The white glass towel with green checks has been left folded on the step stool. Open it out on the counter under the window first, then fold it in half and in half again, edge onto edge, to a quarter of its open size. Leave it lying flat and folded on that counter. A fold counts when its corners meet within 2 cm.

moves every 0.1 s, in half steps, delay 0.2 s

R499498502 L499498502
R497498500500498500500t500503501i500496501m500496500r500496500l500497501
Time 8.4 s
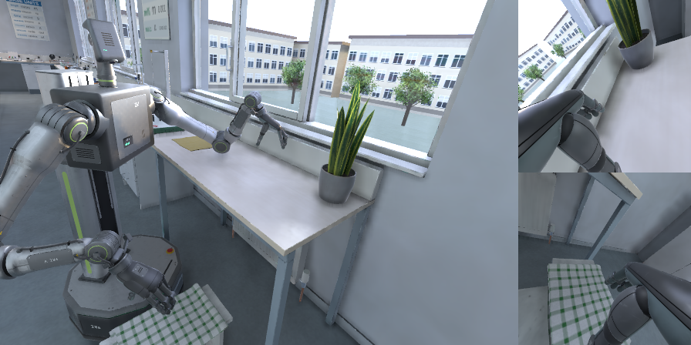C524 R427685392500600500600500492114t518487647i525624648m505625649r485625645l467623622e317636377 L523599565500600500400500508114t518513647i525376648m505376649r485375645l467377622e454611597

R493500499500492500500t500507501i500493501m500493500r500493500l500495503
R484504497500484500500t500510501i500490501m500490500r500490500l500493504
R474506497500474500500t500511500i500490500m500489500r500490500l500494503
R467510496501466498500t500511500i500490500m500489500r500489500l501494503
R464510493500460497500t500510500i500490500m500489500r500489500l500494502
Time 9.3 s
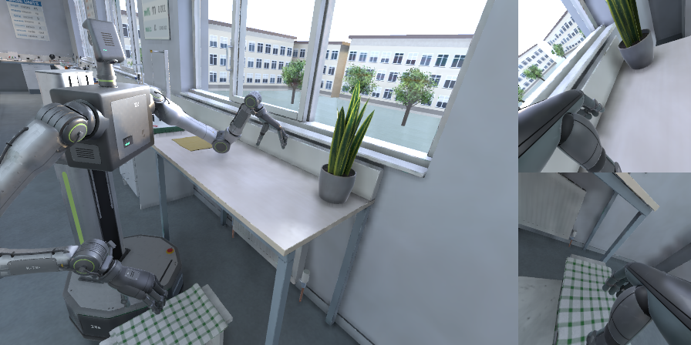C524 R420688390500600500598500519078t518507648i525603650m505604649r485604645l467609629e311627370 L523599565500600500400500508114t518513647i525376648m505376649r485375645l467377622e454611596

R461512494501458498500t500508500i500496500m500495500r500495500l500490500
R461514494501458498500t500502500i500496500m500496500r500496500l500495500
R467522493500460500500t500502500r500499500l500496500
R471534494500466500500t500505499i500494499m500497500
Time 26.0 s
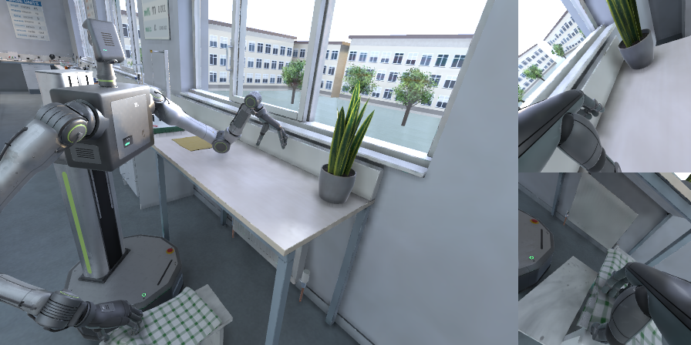C524 R400714383501600501576499565061t518520648i525598649m504599649r485594645l467596630e306629375 L523599565500600500400500508114t518513647i525376648m505376649r485375645l467377622e454611596

Rt502523495i499486499m501492499
Rt501518496i499488499m501493499r500498500l500498500
Rt500506499i500493499m500495500r500495500l500495500
R500498500t499497502m500497500r500494500l500494500
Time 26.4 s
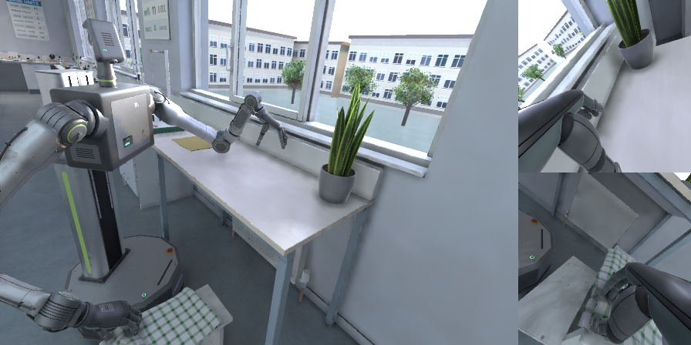C524 R400715383501600501576499565040t519535646i525591649m505595649r485593645l467595630e306628375 L523599565500600500400500508114t518513647i525376648m505376649r485375645l467377622e454611596

Rt499493503m500498501r500494500l500494500
Rt499493503i500501501r500496500
Rr500497500l500497500
Rt500496501m500499500r500498500
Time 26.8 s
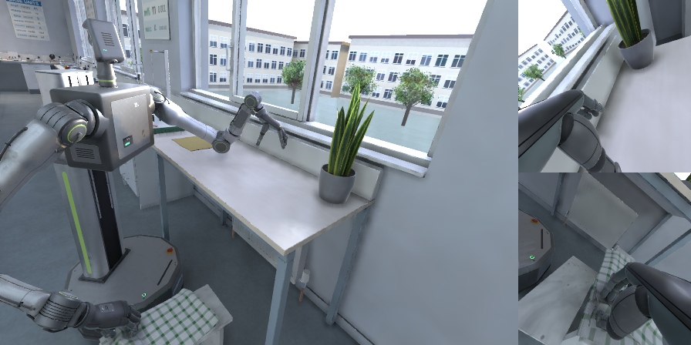C524 R400715383501600501576499565030t519540646i525585648m505590648r485587645l467589630e306628375 L523599565500600500400500508114t518513647i525376648m505376649r485375645l467377622e454611596

Rm500498500r500498500l500498500
Rr500498500
R499496502t500499500
R499492502t500499500
R499488502
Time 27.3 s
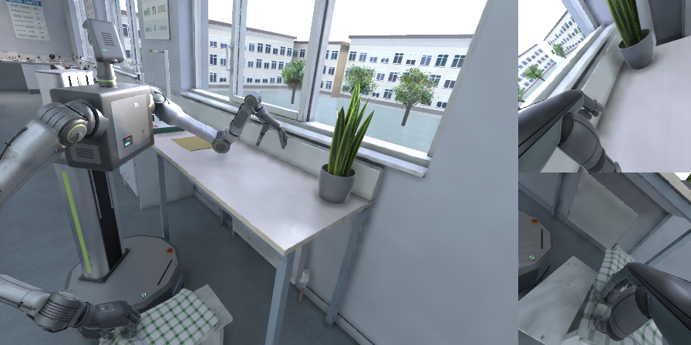C524 R400714383501600501576499565035t518534647i525586649m505588649r485583645l467586630e306628375 L523599565500600500400500508114t518513647i525376648m505376649r485375645l467377622e454611596

R499488502t500499500
R499490502t500492500i500501500m500499500r500505500l500504500
Rt500488500i500504500m500503500r500509500l500508500
Rt500487500i500507500m500506500r500511500l500510500
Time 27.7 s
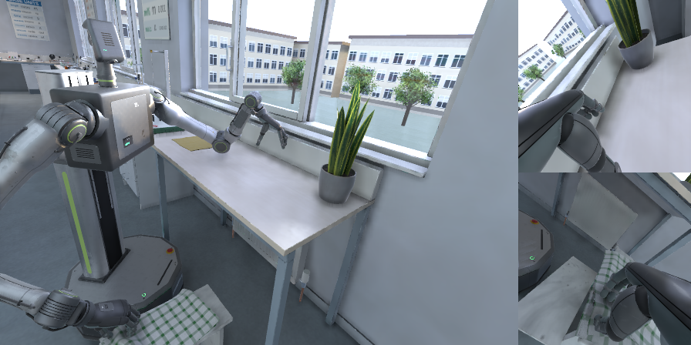C524 R400713383501600501576499565036t518532647i525586649m505588649r485583645l467586630e306628374 L523599565500600500400500508114t518513647i525376648m505376649r485375645l467377622e454611596

Rr500507500
hold
Rt500503500i500499500m500499500r500499500l501500500
R500490503t500507500i500495500m500495500r500495500l501496500
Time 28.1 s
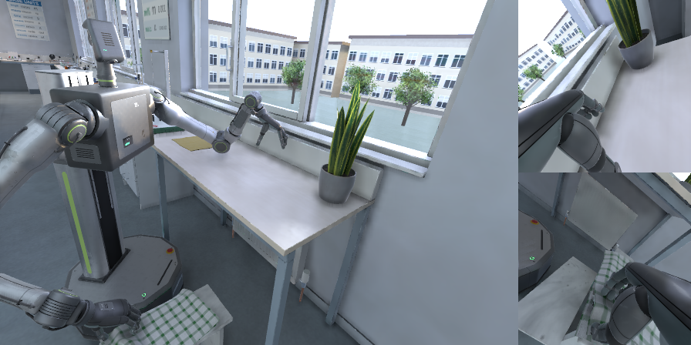C524 R400713383501600501576499565056t518519647i525593649m505593649r485593645l467596630e305627374 L523599565500600500400500508114t518513647i525376648m505376649r485375645l467377622e454611596

R503480505t500510500i500491500m500491500r500491500l500492500
R519480518t500511500i500489500m500490500r500489500l500490500
R534486534500498500500t500509500i500489500m500489500r500489500l500489500
R553492549501496498500t500499500i500499500m500499500r500495500l500494500
